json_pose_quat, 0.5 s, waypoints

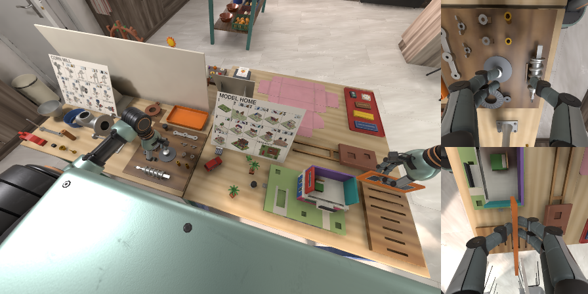R 465 -462 252, 7 0 -100, 100 0 7, 2, tips 0 -9 145, 12 10 146, -12 10 147. L 369 393 124, 0 0 -100, -100 4 0, 50, tips 0 34 145, 12 -33 147, -12 -33 147. Base. Camera 119 17 768, 49 15 -86, 30 -96 0
{"right": {"position": [0.465, -0.462, 0.252], "rotation": [0.022, 0.706, 0.707, 0.026], "gripper": 0.002, "thumb": [0.000, -0.009, 0.145], "index": [0.012, 0.010, 0.146], "middle": [-0.012, 0.010, 0.147]}, "left": {"position": [0.369, 0.393, 0.124], "rotation": [0.001, 0.692, -0.722, -0.002], "gripper": 0.050, "thumb": [0.000, 0.034, 0.145], "index": [0.012, -0.033, 0.147], "middle": [-0.012, -0.033, 0.147]}, "base": [0.000, 0.000, 0.000]}

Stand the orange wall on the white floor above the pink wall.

{"right": {"position": [0.465, -0.460, 0.254], "rotation": [0.023, 0.707, 0.706, 0.024], "gripper": 0.000, "thumb": [0.000, 0.008, 0.136], "index": [0.012, -0.004, 0.139], "middle": [-0.012, -0.007, 0.139]}, "left": {"position": [0.368, 0.395, 0.124], "rotation": [0.002, 0.692, -0.722, -0.001], "gripper": 0.051, "thumb": [0.000, 0.035, 0.145]}, "base": [-0.060, 0.096, 0.000]}
